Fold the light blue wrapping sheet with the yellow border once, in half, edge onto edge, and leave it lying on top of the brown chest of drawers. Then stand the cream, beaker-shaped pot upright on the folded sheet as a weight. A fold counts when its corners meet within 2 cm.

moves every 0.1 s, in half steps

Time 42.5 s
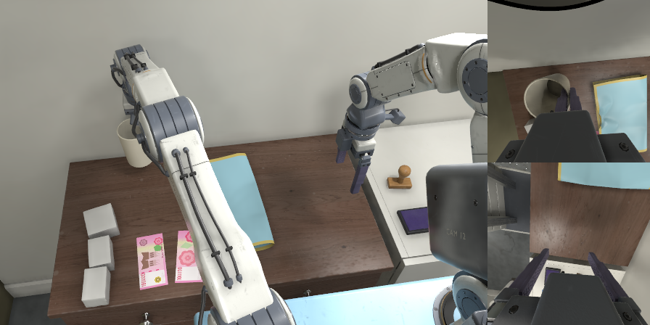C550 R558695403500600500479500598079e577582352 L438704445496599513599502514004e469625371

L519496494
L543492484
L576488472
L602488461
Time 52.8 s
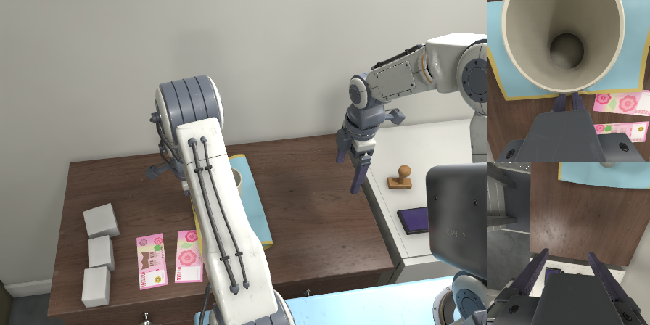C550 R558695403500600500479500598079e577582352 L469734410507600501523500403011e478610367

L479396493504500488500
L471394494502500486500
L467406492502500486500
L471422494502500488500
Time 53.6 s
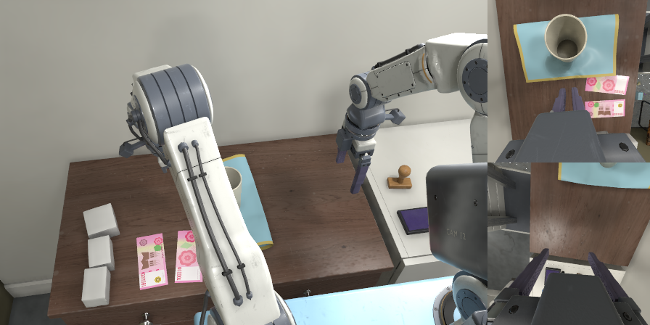C550 R558695403500600500479500598079e577582352 L463709408517599504523500403011e475598356

hold
hold
L493488489500500500516
L489472480500500500540
L482452465500500500539
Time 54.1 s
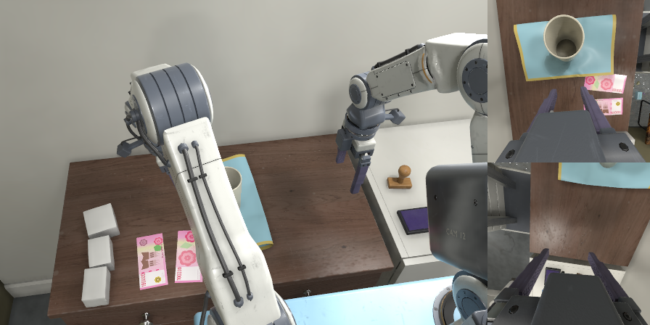C550 R557695403500600500479500598079e577582352 L462707406516599504523500403055e475597355

L478438457500500498533
L476430450
L476430450
L478440455
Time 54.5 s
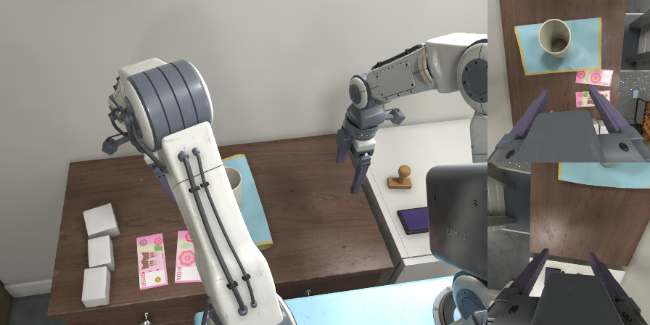C550 R558695403500600500479500598079e577582352 L458696399517598504523500403080e475590346

L483452463
L487470478
L493484489
hold
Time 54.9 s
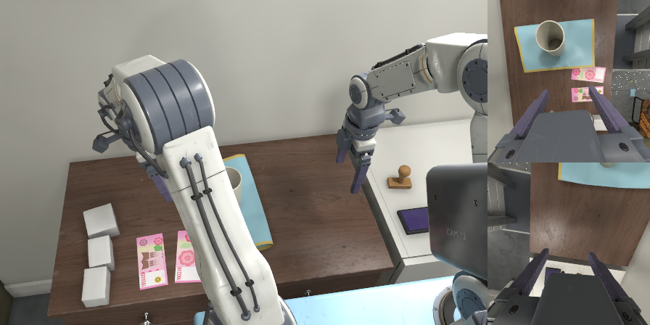C550 R558695403500600500479500598079e577582352 L457691395517598504523500403080e476586341

hold
hold
hold
hold
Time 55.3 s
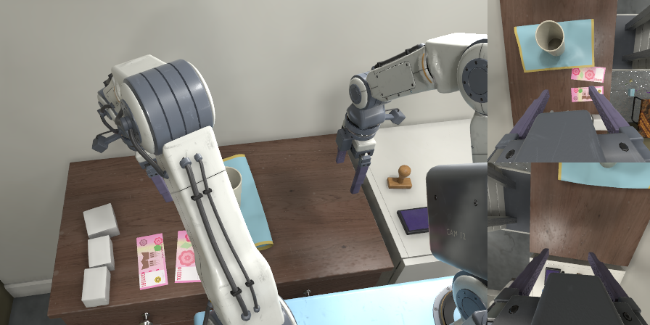C550 R558695403500600500479500598079e577582352 L457690395517598504523500403080e476586341

hold
hold
hold
hold
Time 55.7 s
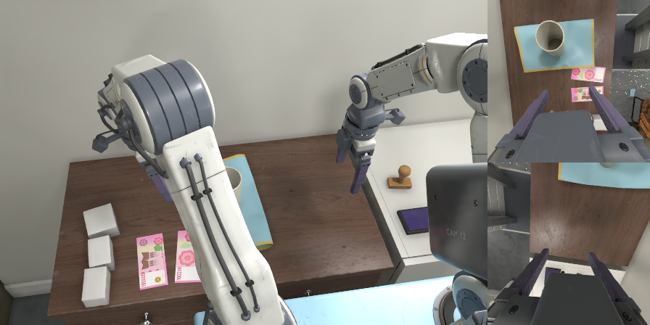C550 R558695403500600500479500598079e577582352 L457690395517598504523500403080e476586341

done
